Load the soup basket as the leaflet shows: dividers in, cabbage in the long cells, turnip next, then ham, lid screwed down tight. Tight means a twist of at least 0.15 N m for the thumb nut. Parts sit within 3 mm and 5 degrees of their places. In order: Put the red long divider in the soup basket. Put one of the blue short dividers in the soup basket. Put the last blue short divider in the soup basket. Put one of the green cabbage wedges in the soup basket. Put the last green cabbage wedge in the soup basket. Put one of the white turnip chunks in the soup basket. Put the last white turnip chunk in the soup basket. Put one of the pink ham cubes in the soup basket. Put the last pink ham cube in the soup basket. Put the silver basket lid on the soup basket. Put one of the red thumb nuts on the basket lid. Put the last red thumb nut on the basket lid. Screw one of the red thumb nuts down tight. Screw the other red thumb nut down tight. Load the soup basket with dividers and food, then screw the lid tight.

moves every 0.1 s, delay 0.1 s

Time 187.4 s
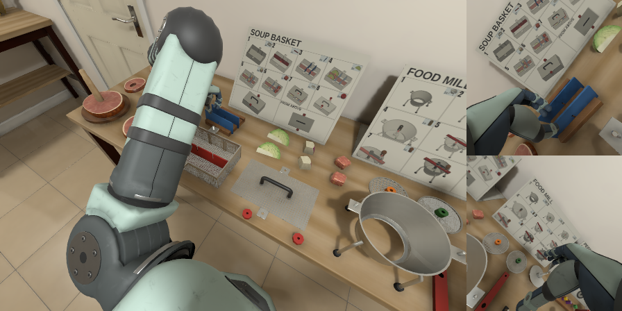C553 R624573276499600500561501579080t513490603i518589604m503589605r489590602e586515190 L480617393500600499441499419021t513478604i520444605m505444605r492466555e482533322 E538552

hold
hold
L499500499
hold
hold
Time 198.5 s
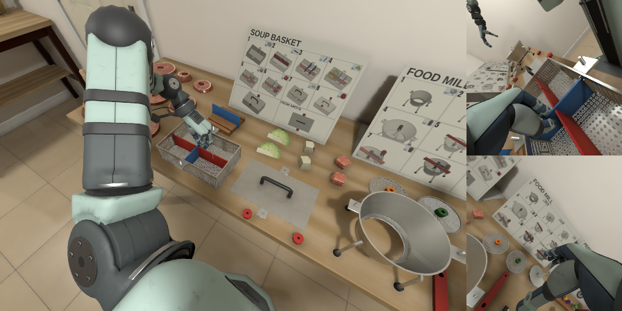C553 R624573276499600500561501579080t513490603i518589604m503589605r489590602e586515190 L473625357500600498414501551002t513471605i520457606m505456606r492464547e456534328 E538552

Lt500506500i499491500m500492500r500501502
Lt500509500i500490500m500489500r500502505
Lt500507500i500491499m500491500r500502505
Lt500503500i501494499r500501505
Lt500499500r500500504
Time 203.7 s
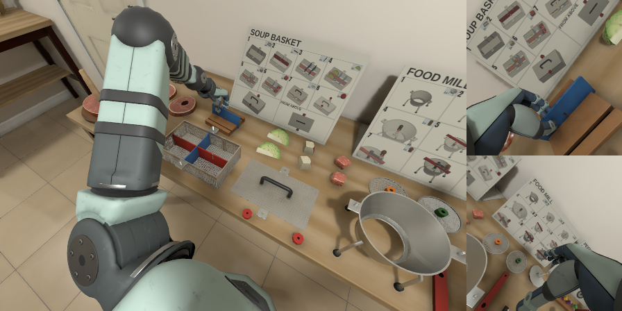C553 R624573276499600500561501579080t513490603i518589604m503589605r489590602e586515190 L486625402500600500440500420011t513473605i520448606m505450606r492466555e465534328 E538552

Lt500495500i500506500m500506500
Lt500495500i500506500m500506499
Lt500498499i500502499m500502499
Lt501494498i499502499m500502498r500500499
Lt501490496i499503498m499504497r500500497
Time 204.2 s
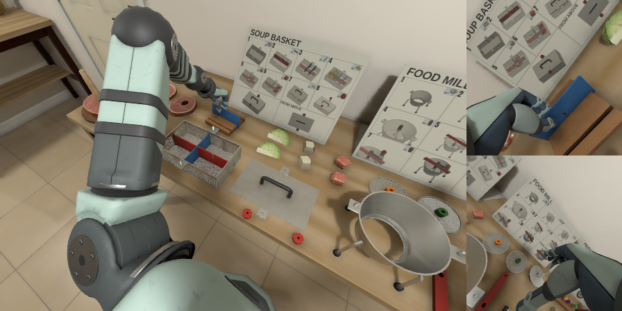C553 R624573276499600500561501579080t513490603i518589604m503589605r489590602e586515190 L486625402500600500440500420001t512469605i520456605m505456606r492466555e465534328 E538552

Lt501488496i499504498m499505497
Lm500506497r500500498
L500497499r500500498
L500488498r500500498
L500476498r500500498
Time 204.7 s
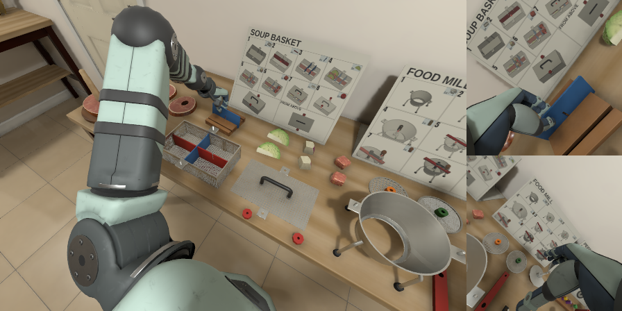C553 R624573276499600500561501579080t513490603i518589604m503589605r489590602e586515190 L486625402500600500440500420000t513467604i520456605m506456605r492466551e465534328 E538552

L500464498
L500457497500501500500r500500498
L499458491500503500500
L499464484499506500500
L499477478499515500500r500499499
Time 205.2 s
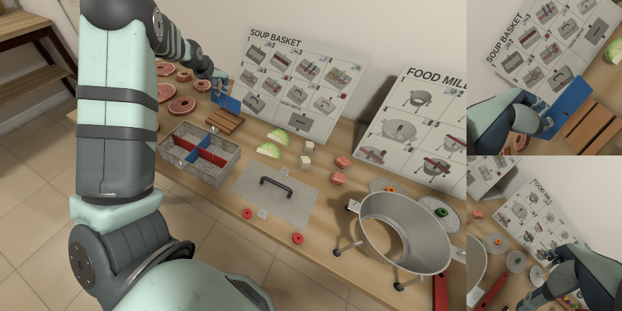C553 R624573276499600500561501579080t513490603i518589604m503589605r489590602e586515190 L486605399500600500438500422000t513467604i520455605m506456605r492466549e463525320 E538552

L499489475499524499500
L498497472499528499500
L496500469499529499500r500499499
L497500466498529499500
L498499465498528499500
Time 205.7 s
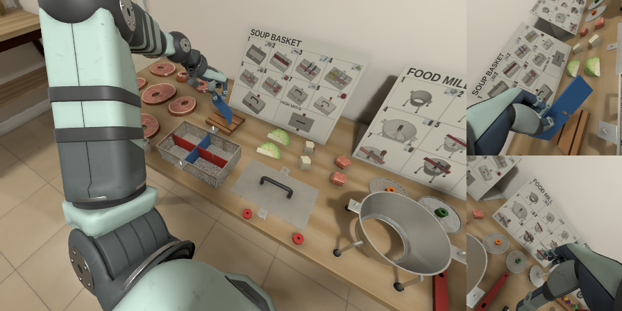C553 R624573276499600500561501579080t513490603i518589604m503589605r489590602e586515190 L486601384501600498410500457000t513467604i520455605m506456605r492464547e456521317 E538552

L499499465498528498500
L499499466498529498500
L499499467499529499500
L499500467499528499500
L499500467498528499500
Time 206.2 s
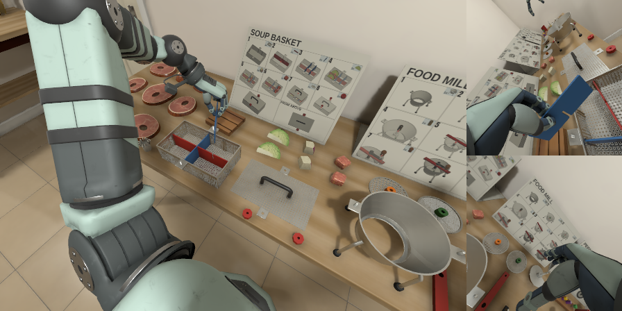C553 R624573276499600500561501579080t513490603i518589604m503589605r489590602e586515190 L486601366501600496400502509000t513467604i520455605m506456605r492464547e452521317 E538552

L499500468498528499500
L499501474499525499500
L499504481499520499500
L499511486499511500500
L499517489
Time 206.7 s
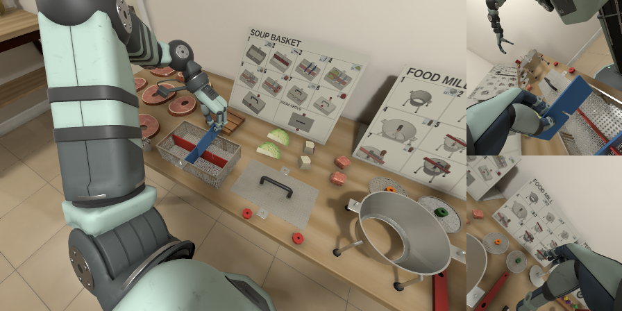C553 R624573276499600500561501579080t513490603i518589604m503589605r489590602e586515190 L485603353501600493414504551000t513467604i520455605m506456605r492464547e454522318 E538552

L499513492
L499504497500500500500
hold
hold
hold
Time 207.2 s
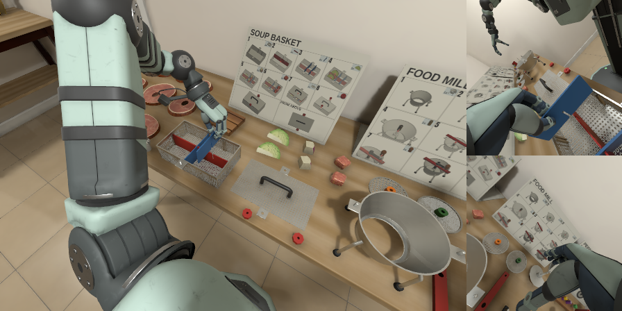C553 R624573276499600500561501579080t513490603i518589604m503589605r489590602e586515190 L485607351500600493415504552000t513467604i520455605m506456605r492464547e457523319 E538552

L500499497502501498500
L499499496504501496500
L498498495506501495500
L498499495506502494500
L498499495505502495500
L498500496504501496500
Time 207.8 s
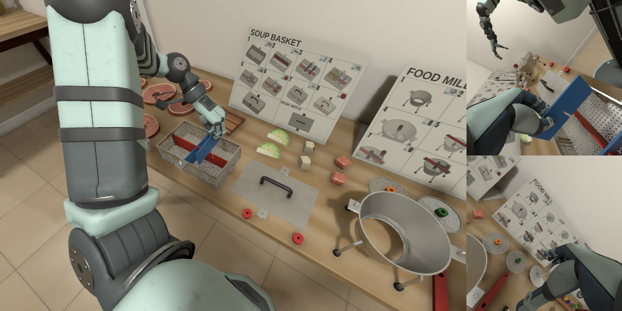C553 R624573276499600500561501579080t513490603i518589604m503589605r489590602e586515190 L485607350507600500416506554000t513467604i520455605m506456605r492464547e458521317 E538552

L499502498
L500505499501500499500
L499506498
L498506497
L498504497
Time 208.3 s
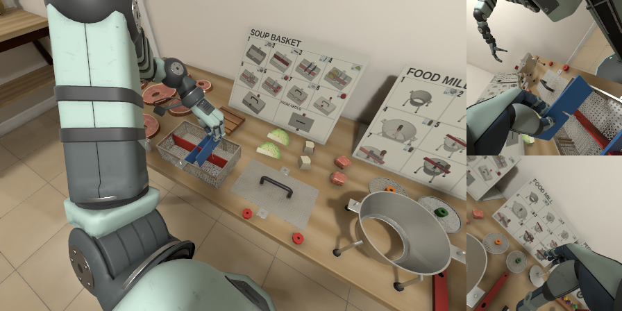C553 R624573276499600500561501579080t513490603i518589604m503589605r489590602e586515190 L485609349511599504417507555000t513467604i520455605m506456605r492464547e458521317 E538552

L499502498
hold
Li499503499m498506497
hold
hold
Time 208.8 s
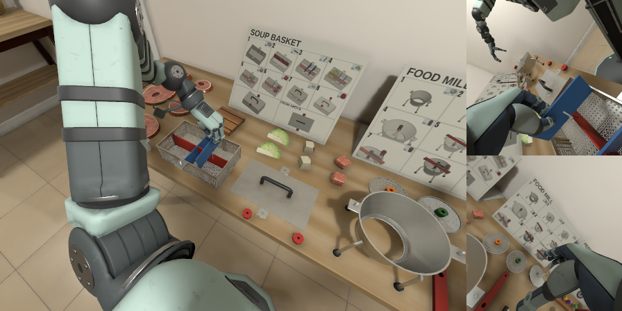C553 R624573276499600500561501579080t513490603i518589604m503589605r489590602e586515190 L484610349511599504417507555000t513467604i520455605m506456605r492464547e459521317 E538552

L499501499499500500500
L500502499498500501500
L500502499498500501500
L500503499497500501500
L501504500497500502500
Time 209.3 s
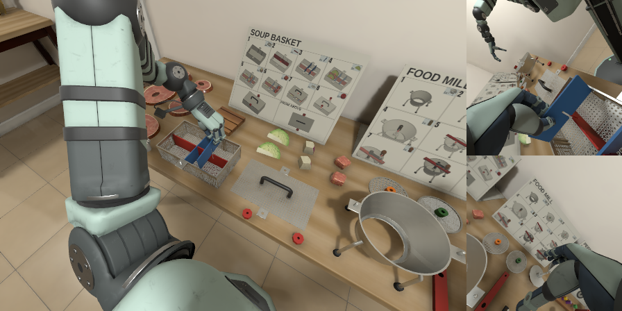C553 R624573276499600500561501579080t513490603i518589604m503589605r489590602e586515190 L484611349510599502417507555000t512467604i520455605m504456605r492464547e459522318 E538552

L501505500497500502500
L501507501497500502500
L500508501497500502500
L500506500498500501500
hold
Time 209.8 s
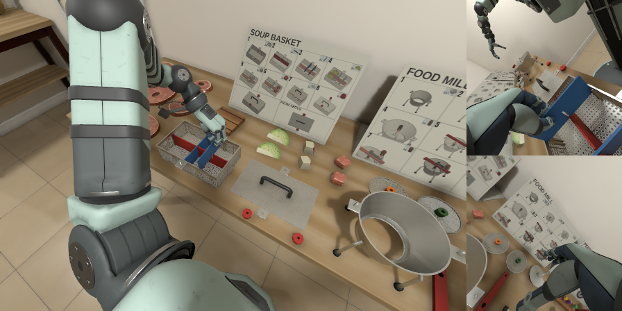C553 R624573276499600500561501579080t513490603i518589604m503589605r489590602e586515190 L485614349506600496416508554000t512467604i520455605m504456605r492464547e459526322 E538552

L500499499500500500500
hold
L500500499
L500507499499500501500
L500514500498500501500
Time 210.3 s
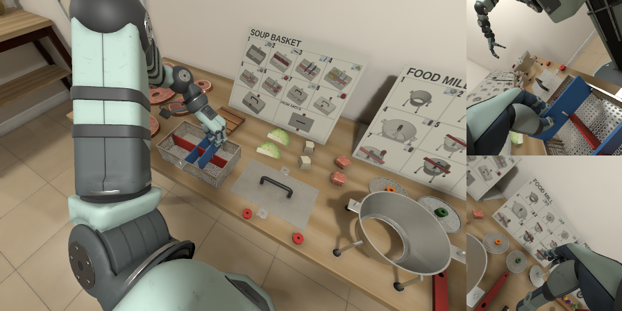C553 R624573276499600500561501579080t513490603i518589604m503589605r489590602e586515190 L485615349506600495416508554000t512467604i520455605m504456605r492464547e459526322 E538552

L500517500
L500518500
L500516499
L500514499
L500508499t500490496m500505498
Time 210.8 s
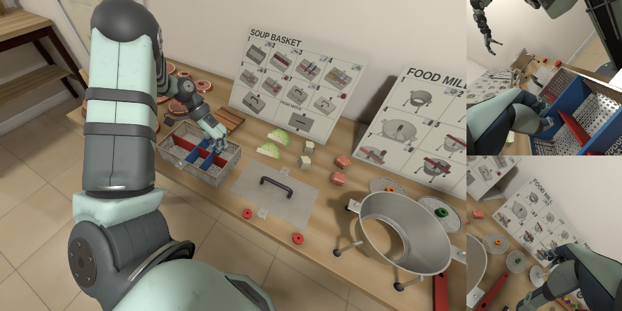C553 R624573276499600500561501579080t513490603i518589604m503589605r489590602e586515190 L485624350505600493416508554000t512467604i520455605m504456605r492464547e460532326 E538552

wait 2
Lt500492497i500503499m500504498
Lt500497499i500501499m500501499
Lt500501500i500499500m500499500
hold
Lt500501500i500499500m500499500
Lt500501500i500499500m500499500
Lt500503500i500497500m500497500
Lt500506500i500493500m500492500r500501502
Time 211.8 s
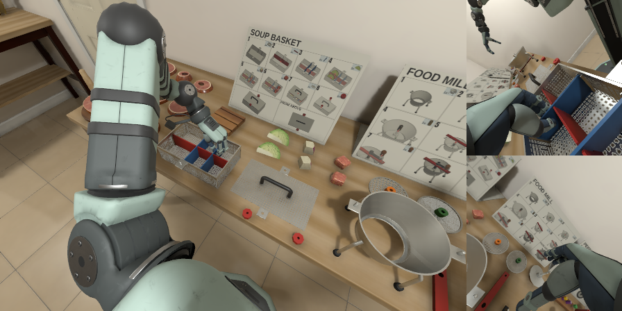C553 R624573276499600500561501579080t513490603i518589604m503589605r489590602e586515190 L485626350505600493416508554003t512469604i520453605m505454605r492464547e461533327 E538552

Lt500508500i500491500m500491500r500501504
Lr500501504
Lr500501505
Lm501498500r500501504
Lr500501503
